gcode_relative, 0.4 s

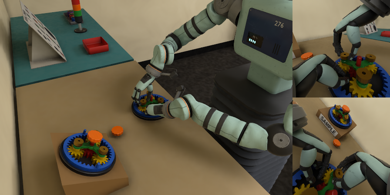R 453 -180 56, 0 0 -100, 100 8 0, 23, tips 13 22 104, 18 58 106, 3 57 105. L 427 -149 17, -24 -65 -72, -93 36 -1, 0, tips 14 -30 105, 13 -48 106, 5 -36 62. Base. Camera 765 490 620, -35 -72 -60, -90 44 0

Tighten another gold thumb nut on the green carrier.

T1 G91 G1 X1.0 Y-0.7 Z0.1 A0.0 B0.0 C0.0 S35.4
T1 M100 (thumb) 0.0 -5.0 0.4
T1 M100 (index) -0.1 3.5 -0.1
T1 M100 (middle) 0.0 2.6 0.0
T2 G91 G1 X0.0 Y0.0 Z0.0 A0.0 B0.0 C0.0 S6.5
T2 M100 (thumb) 1.4 -0.7 -0.3
